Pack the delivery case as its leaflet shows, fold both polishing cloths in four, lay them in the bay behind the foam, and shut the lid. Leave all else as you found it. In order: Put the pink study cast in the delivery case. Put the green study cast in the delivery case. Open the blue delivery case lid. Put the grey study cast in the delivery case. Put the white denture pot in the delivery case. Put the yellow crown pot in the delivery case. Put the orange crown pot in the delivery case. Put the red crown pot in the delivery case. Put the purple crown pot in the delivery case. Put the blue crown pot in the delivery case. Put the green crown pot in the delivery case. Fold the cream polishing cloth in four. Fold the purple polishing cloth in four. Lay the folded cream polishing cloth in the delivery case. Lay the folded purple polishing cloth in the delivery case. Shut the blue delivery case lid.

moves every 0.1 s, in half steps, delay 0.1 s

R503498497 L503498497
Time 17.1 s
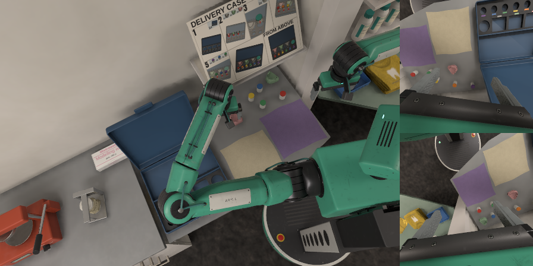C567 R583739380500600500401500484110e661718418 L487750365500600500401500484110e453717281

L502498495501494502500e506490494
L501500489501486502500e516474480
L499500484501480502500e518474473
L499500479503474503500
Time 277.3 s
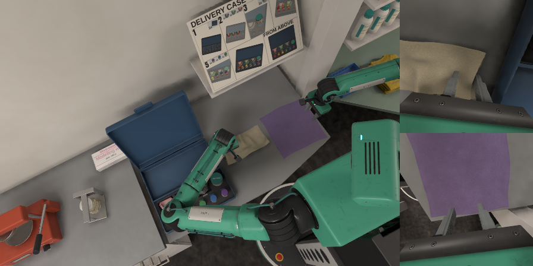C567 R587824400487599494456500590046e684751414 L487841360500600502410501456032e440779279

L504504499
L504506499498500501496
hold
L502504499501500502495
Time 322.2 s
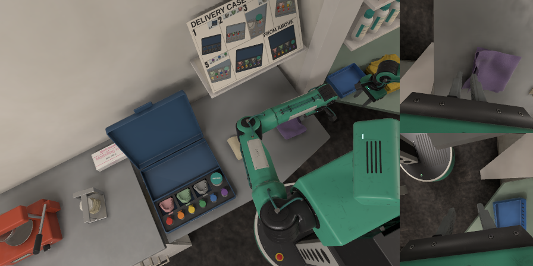C567 R642817411488599494456500590046e728735374 L582834401477597496413477456019e512772360

L490460495505500483500
L489470493506500487504
L486484490503500490500
L482496489502500493505
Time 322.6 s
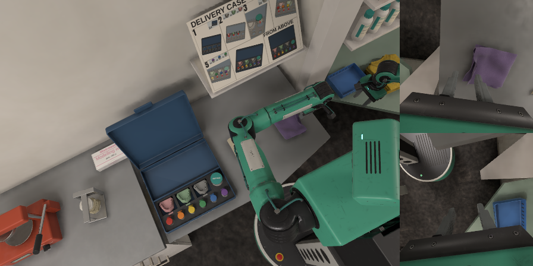C567 R641817411488599494456500590046e728735374 L581826401488599500411489456035e504769359

L476500487501500496500
L471498485501500496504
L466498482501500496500
L463498479501500496505
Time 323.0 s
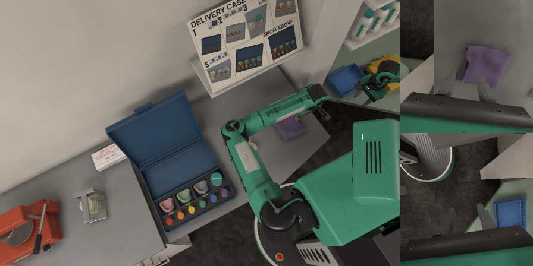C567 R642817411487599494456500590046e728735374 L575826398493600501410494456044e494771355

L458500476502500495500
L455500475502500495504
L451498475501500496500
L451498475501500496500e450496473
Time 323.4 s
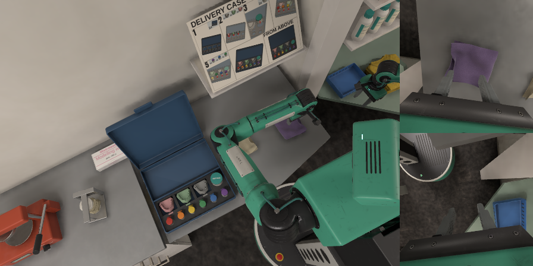C567 R641817411488599494456500590046e728735374 L566826393496600503410498456053e483772349

L461498478
L471498483
L484498491
L494498496500500500505
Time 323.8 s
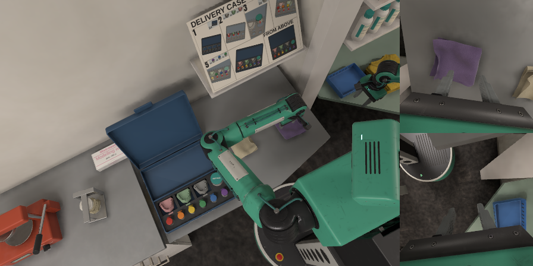C567 R641817411488599494456500590046e728735374 L558826389498600503410500456053e476772346

hold
L499500498500500500497
hold
hold
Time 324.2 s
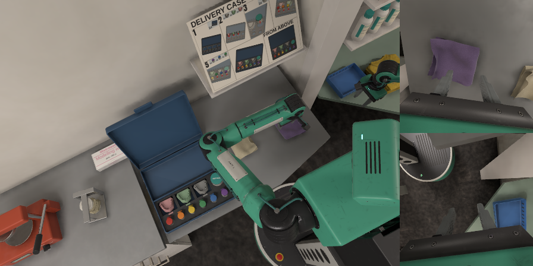C567 R642817411488599494456500590046e728735374 L557826389498600503410499456055e476772345

hold
L496508495499500498496
L491518493499500498489
L486528490
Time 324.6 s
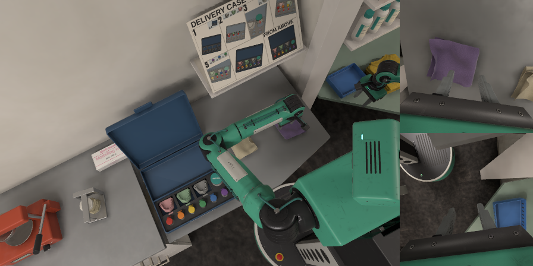C567 R642817411488599494456500590046e728735374 L557828389499600502410500456044e475772345

L486534490
L492538494499500498500
L497538497
L499530496500500500500
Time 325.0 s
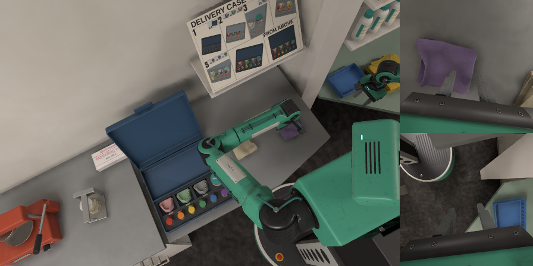C567 R641817411488599494456500590046e728735374 L555837388500600502410500456044e474777341

L499520498500500500503
hold
L499500496500500500496
hold
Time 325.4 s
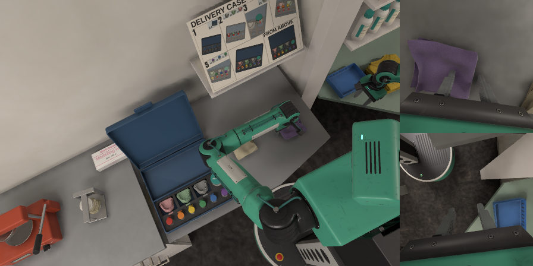C567 R641817411488599494456500590046e728735374 L555840388500600501410500456047e475778340

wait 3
L499500498
L499502498
L499504498
L499506498
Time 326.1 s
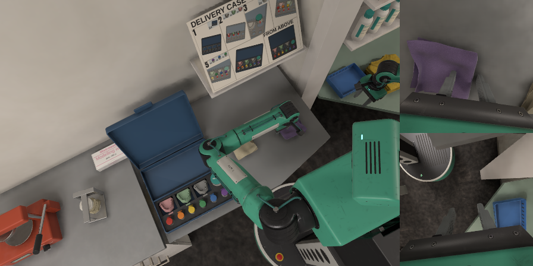C567 R641817411488599494456500590046e728735374 L555840388500600501410500456043e475779340

L501506497500500500495
L501506497
L502506499501500502495
L502506499
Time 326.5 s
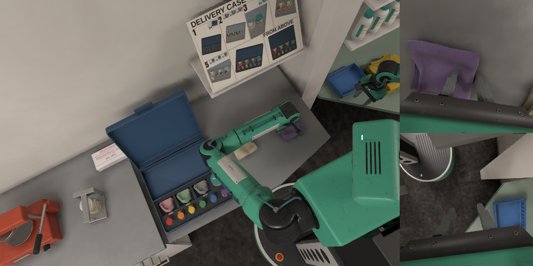C567 R641817411488599494456500590046e728735374 L555841388500600502410501456033e475779340

L502506499500500500495
L502504499
L501504497499498503495
L502506499
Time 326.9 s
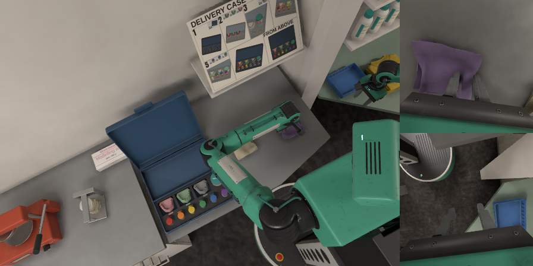C567 R641817411488599494456500590046e728735374 L556841388500600502410501456028e475779341

L502506499500500500494
L502504499
L502504499500500500493
hold
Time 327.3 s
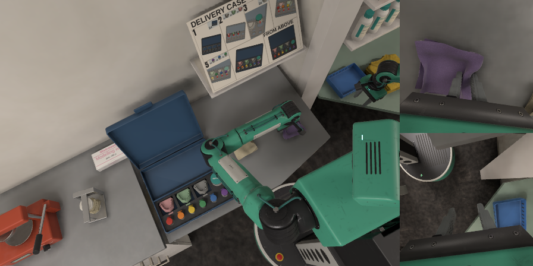C567 R641817411488599494456500590046e728735374 L557840389500600502410501456019e476779341

L502506499501500502495
L504506499
L504504499500500500493
L504504499
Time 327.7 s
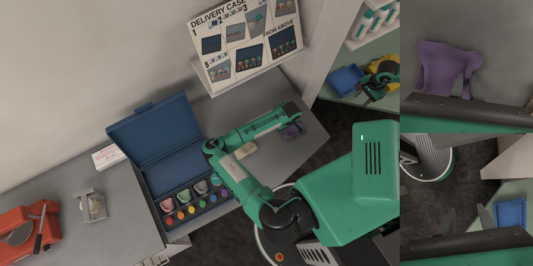C567 R641817411488599494456500590046e728735374 L557840389499600502410500456011e477779342

L504506501500500500494
L504504501500500500494
L502504499500500500494
hold
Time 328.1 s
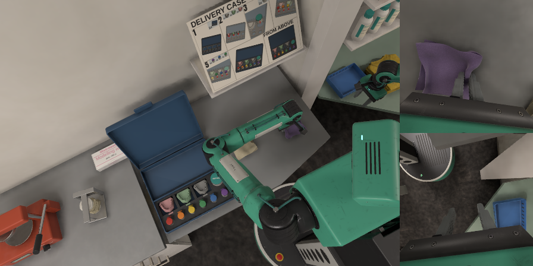C567 R641817411488599494456500590046e728735374 L558840390500600502410500456011e478779342

hold
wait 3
L499492498
L499478498
L499464498
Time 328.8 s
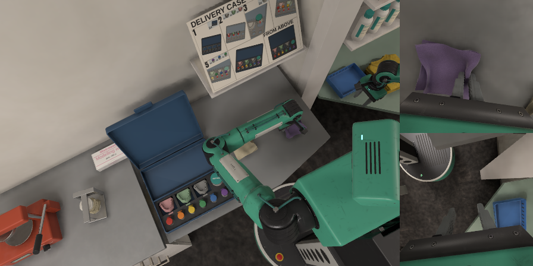C567 R641817411488599494456500590046e728735374 L558839390499600502410500456011e478779342

L499454496
L499450496
L497450497
L493450498
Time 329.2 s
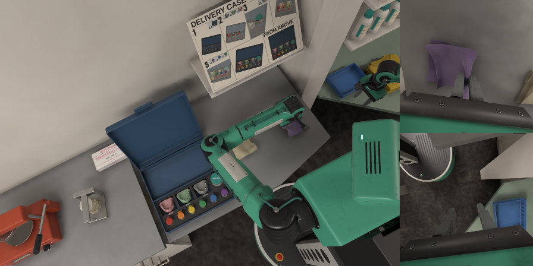C567 R641817411488599494456500590046e728735374 L558828390499600502410500456011e476775344

L490450497
L488448496e490470508
L483450495
L479454495
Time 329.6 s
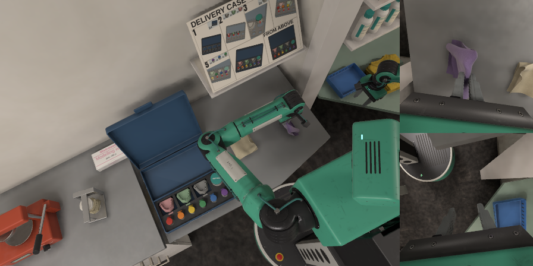C567 R641817411488599494456500590046e728735374 L556818389499600502410500456011e475770345

L477458495
L477464493
L474470492501498502500
L470474492
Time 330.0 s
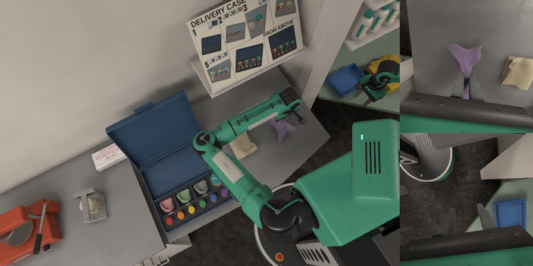C567 R641817411488599494456500590046e728735374 L550809389499600502411500455011e469765343

L466474488
L459476487
L457480485
L452482483503502501500
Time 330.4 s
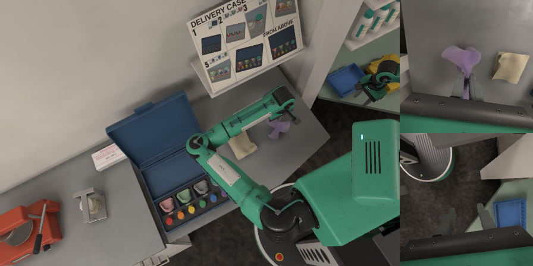C567 R641817411488599494456500590046e728735374 L542804386499600502411500455011e463762339

L449484482
L459490485
L471496489
L485498494
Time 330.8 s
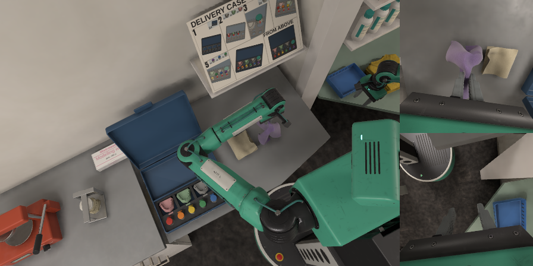C567 R641817411488599494456500590046e728735374 L533802384499600503410500456011e457761333

hold
hold
hold
hold
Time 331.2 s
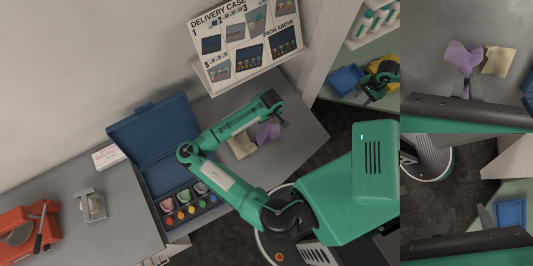C567 R642817411488599494456500590046e728735374 L532802384498600503410500456011e456760332

hold
L499498496
hold
hold
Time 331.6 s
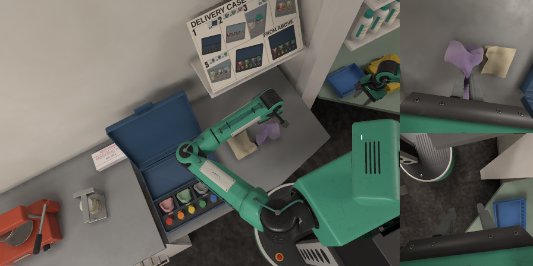C567 R641817411488599494456500590046e728735374 L532802383498600503410500456011e456760332

hold
hold
hold
hold
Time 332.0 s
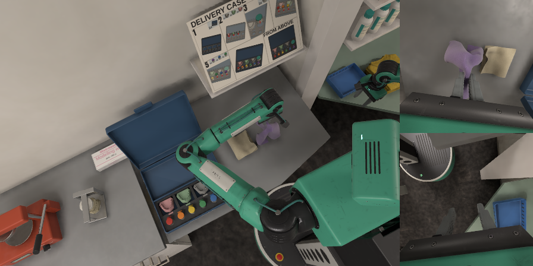C567 R641817411488599494456500590046e728735374 L532802383498600503410500456011e456760332

hold
L502488495e500488506
L506474494503500501500
L511464496505500502500
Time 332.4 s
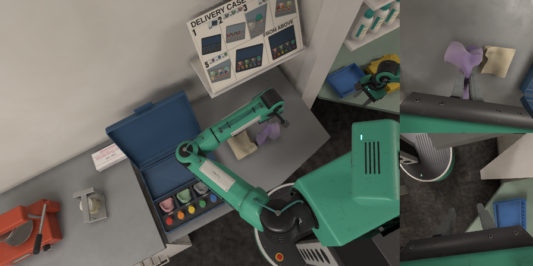C567 R641817411488599494456500590046e728736374 L533799383498600504410500456011e456758333

L515460495505500502500
L517464494505500502500e507464519
L521470495505498502500e507450521
L523478494505500502500e511466519
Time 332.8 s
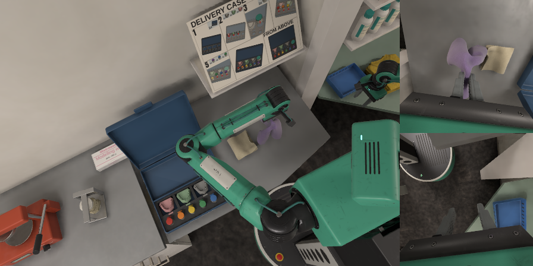C567 R641817411488599494456500590046e728735374 L537792383496600508411500455011e457751337

L523484494505500502500e515486518
L526490495e517496519
L530492496503500501500
L534494495504500501500
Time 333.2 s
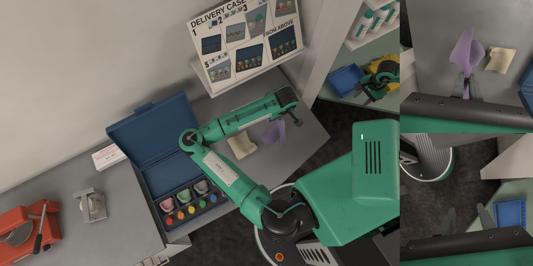C567 R641817411488599494456500590046e728735374 L542790382494599510411500455011e460748340

L537494496504500501500e526478527
L539494497503500501500e528460531
L542494498503500501500e534472531
L544494499504500501500
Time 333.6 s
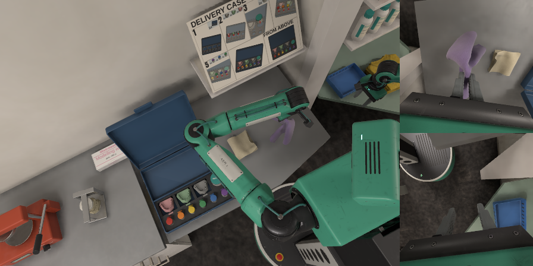C567 R642817411488599494456500590046e728735374 L552789382493599513411499455011e468743348

L542496498504500501500
L535498496
L525498498503500501500
L512498498
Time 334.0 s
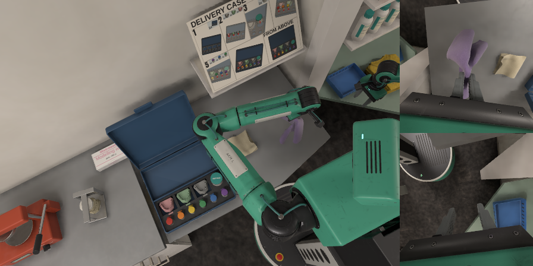C567 R641817411488599494456500590046e728735374 L560788382492599515411500455011e473743352

hold
hold
hold
hold
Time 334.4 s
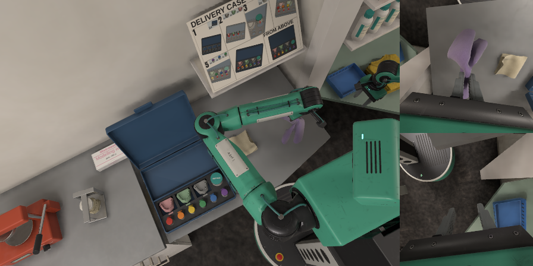C567 R641817411488599494456500590046e728735374 L561788382492598516411500455011e475743353

hold
hold
hold
hold
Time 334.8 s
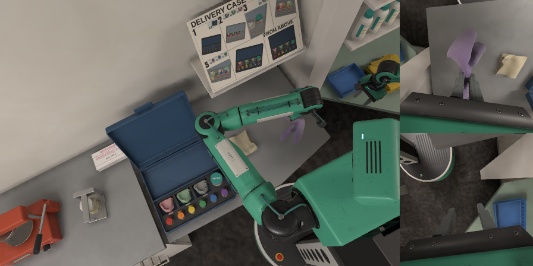C567 R641817411488599494456500590046e728735374 L561788382492598515411500455011e475743353

hold
hold
hold
hold
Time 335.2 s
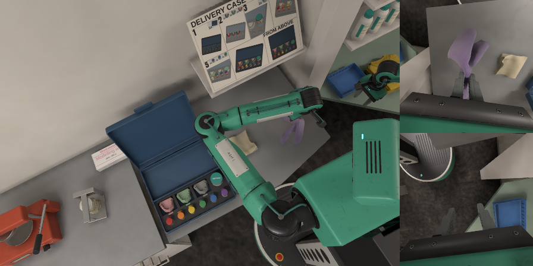C567 R641817411488599494456500590046e728735374 L561788382492598515411500455011e475743353

hold
hold
hold
hold
